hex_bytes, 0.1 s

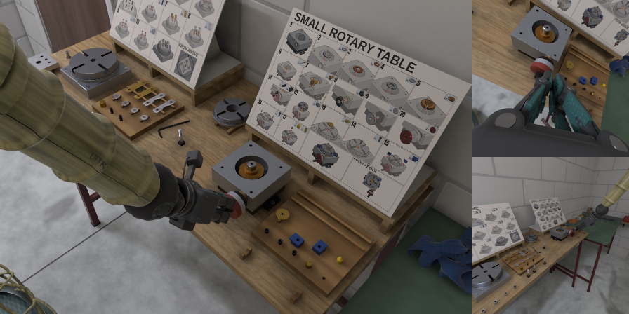R -26 668 515, 44 77 46, 81 -12 -57, 7. Base. Camera 1650, 0 71 70, 100 0 0

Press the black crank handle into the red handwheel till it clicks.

7CC7C77F17CF8D1819FF4800800800
